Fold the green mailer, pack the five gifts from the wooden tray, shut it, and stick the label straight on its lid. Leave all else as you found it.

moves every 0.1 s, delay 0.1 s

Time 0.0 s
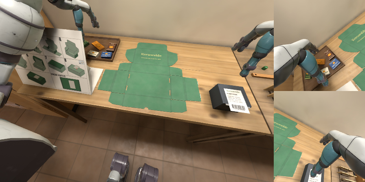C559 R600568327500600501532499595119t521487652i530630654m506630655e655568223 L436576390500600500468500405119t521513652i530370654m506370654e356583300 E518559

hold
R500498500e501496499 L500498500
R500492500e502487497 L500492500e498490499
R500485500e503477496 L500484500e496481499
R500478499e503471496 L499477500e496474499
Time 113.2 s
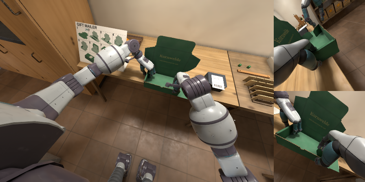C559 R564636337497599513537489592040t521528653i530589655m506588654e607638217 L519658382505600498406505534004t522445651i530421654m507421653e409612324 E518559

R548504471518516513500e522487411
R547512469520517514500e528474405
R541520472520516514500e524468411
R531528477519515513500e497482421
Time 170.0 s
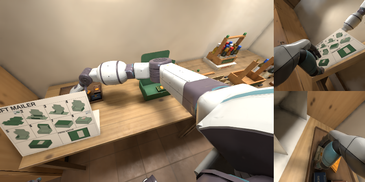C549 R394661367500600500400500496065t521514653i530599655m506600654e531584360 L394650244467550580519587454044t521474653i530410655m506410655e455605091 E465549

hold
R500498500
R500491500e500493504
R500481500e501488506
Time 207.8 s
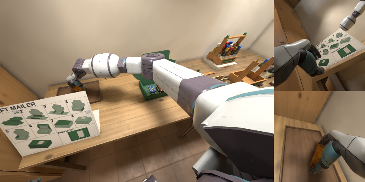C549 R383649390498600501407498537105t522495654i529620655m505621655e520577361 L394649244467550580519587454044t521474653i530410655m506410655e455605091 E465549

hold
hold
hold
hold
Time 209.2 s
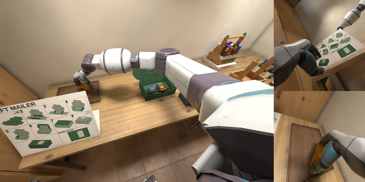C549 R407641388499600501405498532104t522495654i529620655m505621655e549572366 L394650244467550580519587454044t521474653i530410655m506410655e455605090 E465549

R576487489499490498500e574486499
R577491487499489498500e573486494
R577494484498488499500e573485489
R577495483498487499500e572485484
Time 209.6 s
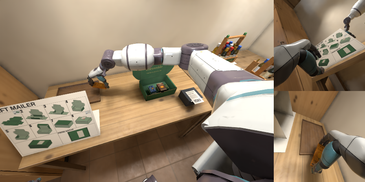C549 R438636383500600501402499518104t522495654i529620655m505621655e580566364 L394650244467550580519587454044t521474653i530410655m506410655e455604090 E465549

R578496483499486499500e569484480
R577496486499486499500e567483476
R578497490498487499500e564482473
R578498496498488499500e560482470
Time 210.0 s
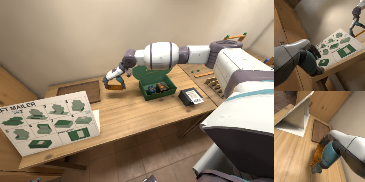C549 R469635377499600501400499500104t522495654i529620655m505621655e607560354 L394650244467550580519587454044t521474653i530410655m506410655e455605091 E465549

R578500503499490499500e554481469
R577499510499491499500
R577502517499492498500
R576501523499492498500
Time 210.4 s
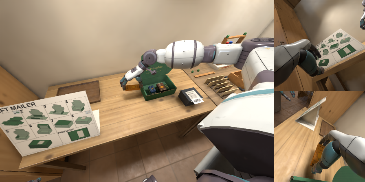C549 R500635378500600501401500486104t522495654i529620655m505621655e628552341 L394650244467550580519587454044t521474653i530410655m506410655e455605091 E465549

R575502525499493499500
R574503527499493499500t502525502m500493500
R570508526500494498500
R561514525500494498500
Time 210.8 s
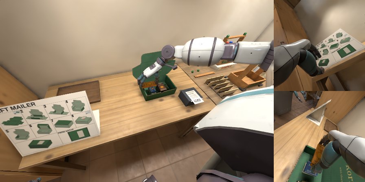C549 R530635387500600501403501476105t522495654i529620655m505621655e638546331 L394650244467550580519587454044t521474653i530410655m506410655e455605091 E465549

R538526519
R515535512
R501534505
R499524503
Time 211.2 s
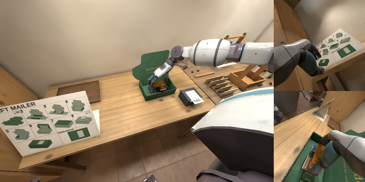C549 R543647394501600500404501471104t522495654i529620655m505620655e637549332 L394650244467550580519587454044t521474653i530410655m506410655e455605090 E465549

R500512500
hold
hold
hold
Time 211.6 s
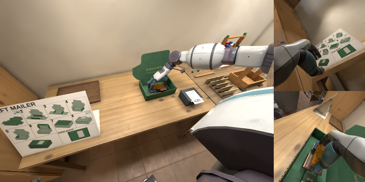C549 R543651394502600500404502472104t522495654i529620655m505620655e637550333 L394650244467550580519587454044t521474653i530410655m506410655e455605091 E465549

hold
hold
R500501500t500519502i500486502m500495500
Rt500506501i500495501m500498500
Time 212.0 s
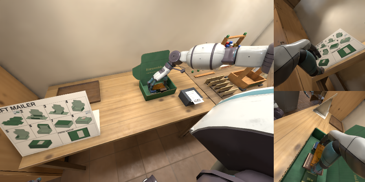C549 R543651394502600501404502472105t523495654i529620655m505620655e637550333 L394650244467550580519587454044t521474653i530410655m506410655e455605090 E465549

Rt500499500i500501500m500501500
R500499500
R500490500i500501500m500501500
R499479499500502500500t500500501m500501500
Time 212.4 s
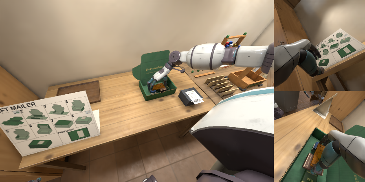C549 R543651394502600501404502472109t522493653i529621655m505622655e637550332 L394650244467550580519587454044t521474653i530410655m506410655e455605090 E465549

R496467496500508501500t500498500i500503500m500503500
R493462491500516501500t500494498i500504500m500507500
R488468488500523501500i500504500m500507500
R483479485500528501500t499496499i500505499
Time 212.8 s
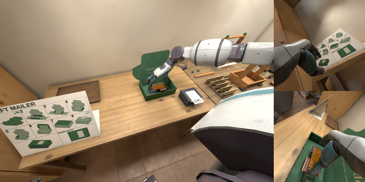C549 R541638392502600501401502487117t522489653i530626654m505627655e643543327 L394650244467550580519587454044t521474653i530410655m506410655e455605090 E465549

R481489485499529501500
R481491485500527501500
R483492487500523501500
R486492489500520501500
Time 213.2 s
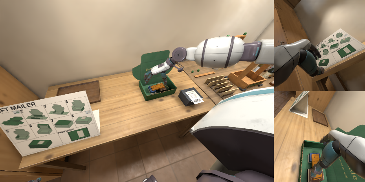C549 R534633386501600500403501525119t521486652i530630654m505630655e646539322 L394650244467550580519587454044t521474653i530410655m506410655e455605090 E465549

R491495493500513501500
hold
R499500500501501501500
hold
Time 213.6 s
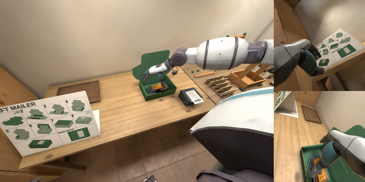C549 R531631384500600500408501540119t521486652i530630654m505630655e647538321 L394650244467550580519587454044t521474653i530410655m506410655e455605091 E465549

hold
B499499500
B496497499
B490492498
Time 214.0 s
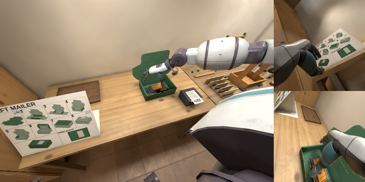C549 R531631384500600500408500540119t521486652i530630654m505630655e648538321 L394650244467550580519587454044t521474653i530410655m506410655e456605090 E465549

B483487497
R503500499 B477481496
B471477495
B465473494
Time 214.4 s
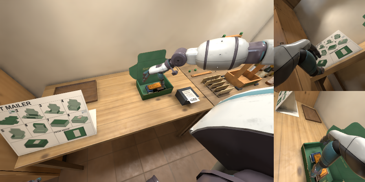C549 R531631384500600500408500540119t521486652i530630654m505630655e650538320 L394650244467550580519587454044t521474653i530410655m506410655e457605090 E465549

B460469494
B457466493
B454463492
B451462491
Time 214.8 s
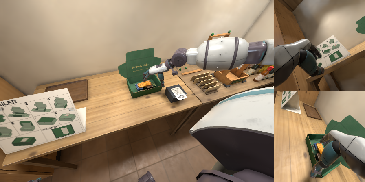C549 R531631384500600500408500540119t521486652i530630654m505630655e651538320 L394650244467550580519587454044t521474653i530410655m506410655e458605090 E465549

B450461492
B450461492
B450461492
B451462491
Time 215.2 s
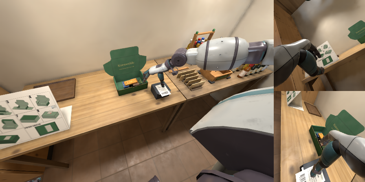C549 R531631384500600500408500540119t521486652i530630654m505630655e650538320 L394650244467550580519587454044t521474653i530410655m506410655e458605090 E465549

B454464492
B457466493
B461469494
B466473494
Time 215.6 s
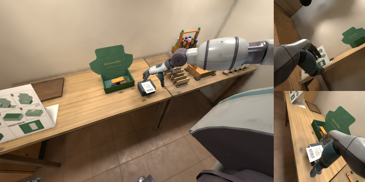C549 R530631384500600500408500540119t521486652i530630654m505630655e649538320 L393650244467550580519587454044t521474653i530410655m506410655e457605090 E465549

B471478495
B477482496
B483487497
B490492498
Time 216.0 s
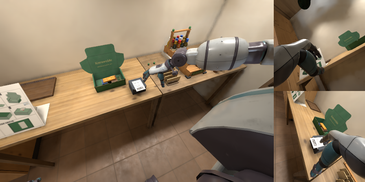C549 R530631384500600500408499540119t521486652i530630654m505630655e647538321 L393649244467550580519587454044t521474653i530410655m506410655e455605091 E465549

hold
hold
hold
hold
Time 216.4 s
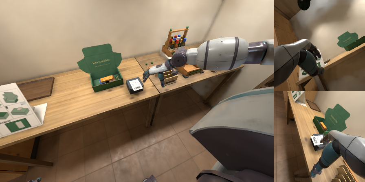C549 R531631384500600500408500540119t521486652i530630654m505630655e647538321 L394650244467550580519587454044t521474653i530410655m506410655e455605091 E465549

hold
hold
hold
hold
